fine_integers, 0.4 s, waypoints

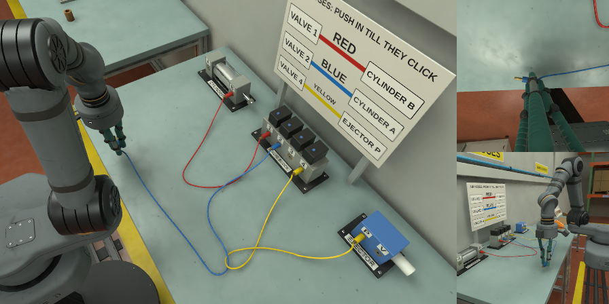R 330 207 51, 0 0 -100, 68 -74 0, 16. Base. Camera 282 -383 787, 34 45 -83, 82 -56 3
33036,20695,5129,-29256,-11377,22,1643,0,0,0

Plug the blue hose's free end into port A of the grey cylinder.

40305,24419,8037,-29123,-6126,-3773,877,0,-14,0
